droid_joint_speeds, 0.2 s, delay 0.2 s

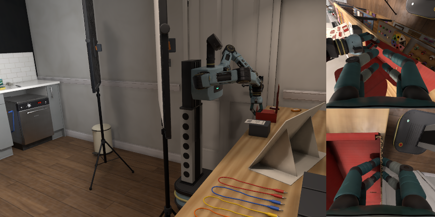R joints 101 -6 -109 88 100 -70 -98, 374 109 864, 3 1 -100, -99 -15 -3, 0, tips 19 -5 130, 19 7 130, -19 7 131, -19 -5 130. L joints 16 133 -47 136 3 42 65, 319 261 962, 24 -73 -64, -20 61 -77, 7, tips 18 12 131, 19 -11 131, -19 -11 131, -19 11 131. Torso joints 652. Base. Camera 742 -1769 1392, -52 82 -25, 85 53 -4

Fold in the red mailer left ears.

[-0.01, 0.23, -0.01, 0.09, -0.04, 0.00, -0.42, 1.00, 0.000, 0.000, 0.000, 0.000, 0.000, 0.000, 0.000, 0.000, 0.000, 0.000, 0.000, 0.000, -0.08, -0.06, -0.01, 0.20, -0.06, -0.30, -0.04, 0.94, 0.000, 0.000, 0.000, 0.000, 0.000, 0.000, 0.000, 0.000, 0.000, 0.000, 0.000, 0.000, 0.000, 0.000, 0.000, 0.00]
